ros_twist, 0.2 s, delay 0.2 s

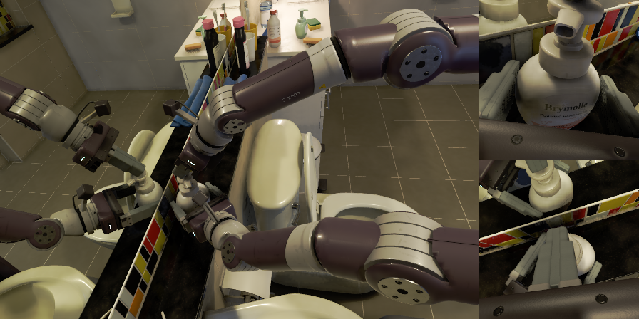R 749 -104 152, 64 -7 -77, -13 -99 -1, 0. L 742 -104 58, 68 -69 -23, -71 -70 -2, 82. Camera 484 322 616, 21 -69 -69, -98 -17 -13

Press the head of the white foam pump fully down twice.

right_twist: {linear: {x: -0.012, y: -0.010, z: 0.130}, angular: {x: -0.01, y: 0.03, z: 0.00}}
right_gripper: {position: 0.015}
left_twist: {linear: {x: 0.004, y: 0.000, z: -0.001}, angular: {x: 0.00, y: 0.00, z: 0.00}}
left_gripper: {position: 0.094}
